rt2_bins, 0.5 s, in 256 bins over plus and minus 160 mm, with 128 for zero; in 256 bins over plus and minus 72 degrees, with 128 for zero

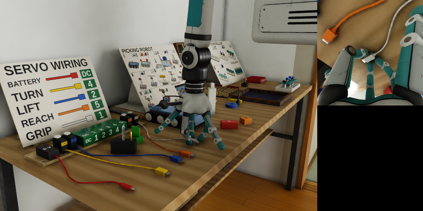R 447 47 14, 0 0 -100, 26 -97 0, 29, tips 0 -22 146, 111 -36 131, 13 18 146, -14 19 146, -111 -36 131. Base. Camera -129 661 342, 75 -61 -26, -64 -77 0

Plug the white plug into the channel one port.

0 128 128 129 128 128 128 221 128 132 128 128 128 128 125 125 128 131 124 128 128 128 128 128 128 128
